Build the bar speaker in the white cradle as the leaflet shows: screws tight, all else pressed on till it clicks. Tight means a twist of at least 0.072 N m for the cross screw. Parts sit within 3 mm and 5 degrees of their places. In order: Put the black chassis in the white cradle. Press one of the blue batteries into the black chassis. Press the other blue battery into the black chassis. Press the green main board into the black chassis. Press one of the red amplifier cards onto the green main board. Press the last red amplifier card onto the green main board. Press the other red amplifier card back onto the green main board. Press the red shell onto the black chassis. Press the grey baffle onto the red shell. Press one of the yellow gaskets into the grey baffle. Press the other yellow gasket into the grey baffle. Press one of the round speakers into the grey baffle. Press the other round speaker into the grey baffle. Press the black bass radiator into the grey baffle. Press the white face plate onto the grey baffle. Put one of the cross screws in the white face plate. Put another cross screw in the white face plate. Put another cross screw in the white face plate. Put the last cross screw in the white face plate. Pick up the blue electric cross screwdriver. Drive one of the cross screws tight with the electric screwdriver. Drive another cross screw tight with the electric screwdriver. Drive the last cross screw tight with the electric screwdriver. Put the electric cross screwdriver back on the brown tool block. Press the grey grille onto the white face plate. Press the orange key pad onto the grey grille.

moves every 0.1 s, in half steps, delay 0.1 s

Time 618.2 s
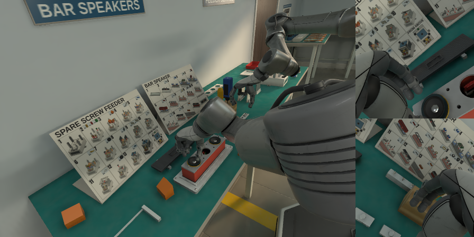C530 R563601454499600501422499563059t513514634i525589635m507588635r489544571e622528515 L496611381498600501578502437033t514474635i525425636m507425635r489456571e533527283

L452504418t499504499i500496500m500496500
L449506413t500500499i500501500m500500499
L450506411t500503500i500498500m500497500
L450508411m500498500e521476473
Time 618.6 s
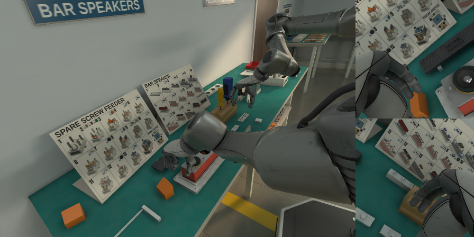C530 R562601454499600501422499563059t513514634i525589635m507588635r489544571e622529515 L485613362499600501578502437038t514476634i525423636m507422635r489456571e539523274

L450514411t499505500i500494499m500495500
L450518414t500501500i500498500m500499500
L453522417t499503500i500496500m500497500
L456522419i500499500
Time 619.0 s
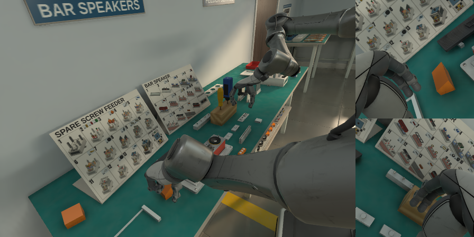C530 R562601454499600501422499563059t512514634i525589635m507588635r489544571e622529515 L474617343499600501578502437045t514480634i525418635m507419635r489456571e543520269

L460520425t499505500i500495500m500495500
L463518433t500501500i500499500m500499500
L465516440t499503500i500496500m500497500
L470516447t500501500i500499500m500499500
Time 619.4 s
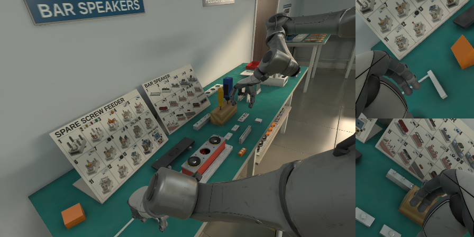C530 R562601454499600501422499563059t512514634i525589635m507588635r489544571e622529515 L465622328499600501578502437052t513483634i525415635m507415635r489456571e543519270

L477522459t499505500i500496500m500495500
L485530471
L493534483i500497500
L498530496
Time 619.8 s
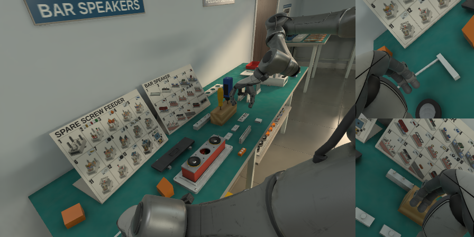C530 R562601454499600501422499563059t513514634i525589635m507588635r489544571e622529515 L461629321499600501578502437061t512488634i525411635m507411635r489456571e540522272

L503524500
L504516501
L503508500
L502500501
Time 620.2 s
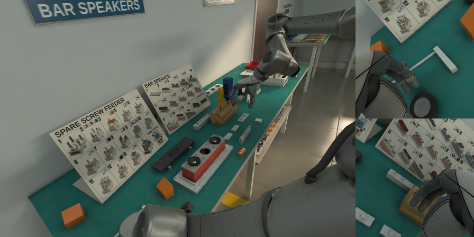C530 R562601454499600501422499563059t513514634i525589635m507588635r489544571e622529515 L461633321499600501578502437061t512488634i525410635m507410635r489456571e540527272

hold
hold
L504504501
L504510501
L504512501
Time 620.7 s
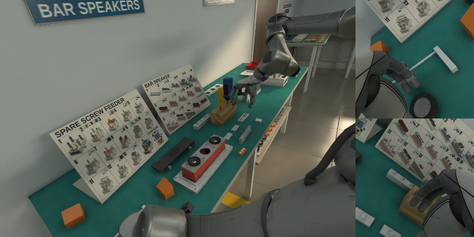C530 R562601454499600501422499563059t512514634i525589635m507588635r489544571e622529515 L461634321499600501578502437061t512488634i525410635m507410635r489456571e540528272

L503510503
L504506501
L503500503
hold
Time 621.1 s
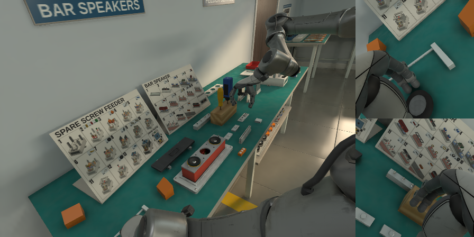C530 R562601454499600501422499563059t513514634i525589635m507588635r489544571e622529515 L461636321499600501578502437061t512488634i525410635m507410635r489456571e540530272

hold
Lt500498500i500502500m500502500
Lt501494500i500505500m500505500
Lt501491500i500508500m500508500
Lt502489500i500510500m500510500
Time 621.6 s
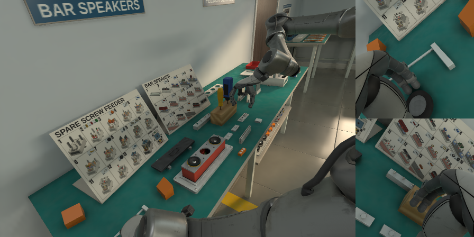C530 R562601454499600501422499563059t513514634i525589635m507588635r489544571e622529515 L461636321499600501578502437051t513483634i525415635m507415635r489456571e540530272

Lt502490500i500511500m500511500
Lt500501500i500501500m501500500
Lt500496499i500501499m500500499r500500499
Lt500494499m500500499r500500497
